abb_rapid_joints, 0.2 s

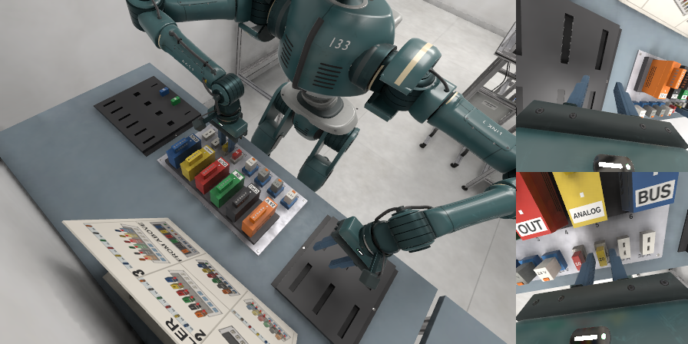R joints 91 32 -104 124 83 -79 93, 328 -81 28, 0 0 -100, 0 -100 0, 26. L joints 79 86 -87 118 -85 60 -149, 408 330 63, 26 -33 -91, 0 -94 34, 46. Torso joints 386. Base. Camera 689 272 668, -46 -29 -84, -66 74 11
T_ROB_R: MoveAbsJ [91.1,31.9,-103.5,124.3,83.5,-78.6,92.8], vmax, fine, tool0;
T_ROB_R: g_MoveTo 26.0;
T_ROB_L: MoveAbsJ [78.6,86.2,-86.7,117.6,-84.9,60.2,-148.9], vmax, fine, tool0;
T_ROB_L: g_MoveTo 45.8;
Set_torso [385.7];
Set_base [0.0,0.0,0.0];

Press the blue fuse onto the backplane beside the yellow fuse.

T_ROB_R: MoveAbsJ [92.9,33.2,-101.8,125.4,86.1,-80.1,92.1], vmax, fine, tool0;
Set_base [-0.1,0.0,0.0];
